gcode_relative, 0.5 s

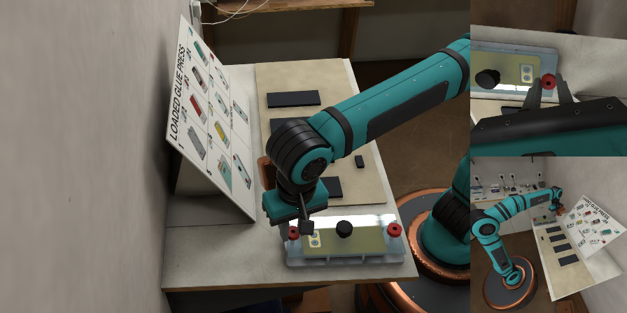R 476 451 57, 0 0 -100, 79 61 0, 26. Camera 380 974 832, 25 -64 -73, -95 -31 -5

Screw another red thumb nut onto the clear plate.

G91 G1 X-0.4 Y0.0 Z0.8 A0.0 B-0.1 C-53.9 S16.4
